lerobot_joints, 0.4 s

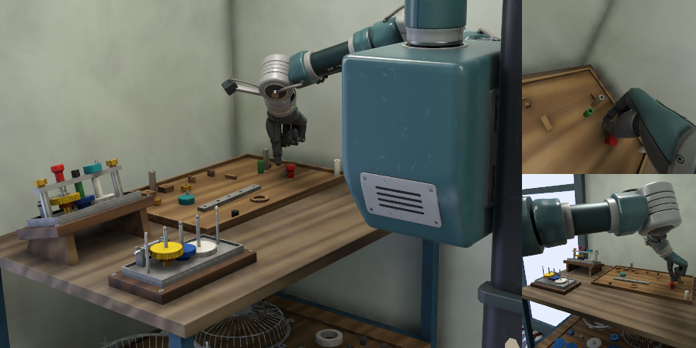R joints 102 50 -123 70 -116 65 -85, 661 -444 44, 5 0 -100, 46 -89 2, 0, tips 15 42 125, 16 52 126, 6 44 69, -10 40 61, -21 40 55. Torso joints 623. Camera -471 956 518, 62 -74 -27, -77 -64 -3
{"j1.pos": 101.6, "j2.pos": 50.2, "j3.pos": -122.6, "j4.pos": 70.0, "j5.pos": -115.5, "j6.pos": 65.4, "j7.pos": -85.3, "grip.pos": 0, "thumb_x.pos": 14.8, "thumb_y.pos": 41.8, "thumb_z.pos": 124.7, "index_x.pos": 16.5, "index_y.pos": 52.1, "index_z.pos": 125.6, "middle_x.pos": 6.0, "middle_y.pos": 43.8, "middle_z.pos": 69.1, "ring_x.pos": -9.6, "ring_y.pos": 40.2, "ring_z.pos": 61.2, "little_x.pos": -20.7, "little_y.pos": 40.0, "little_z.pos": 55.2, "t1.pos": 622.7}

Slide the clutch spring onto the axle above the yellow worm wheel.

{"j1.pos": 102.0, "j2.pos": 48.8, "j3.pos": -122.7, "j4.pos": 68.3, "j5.pos": -114.4, "j6.pos": 67.5, "j7.pos": -87.6, "grip.pos": 0, "thumb_x.pos": 16.0, "thumb_y.pos": 50.4, "thumb_z.pos": 122.0, "index_x.pos": 18.3, "index_y.pos": 44.0, "index_z.pos": 123.0, "middle_x.pos": 6.0, "middle_y.pos": 43.9, "middle_z.pos": 64.3, "ring_x.pos": -9.6, "ring_y.pos": 41.2, "ring_z.pos": 58.4, "little_x.pos": -20.7, "little_y.pos": 40.0, "little_z.pos": 53.2, "t1.pos": 622.7}
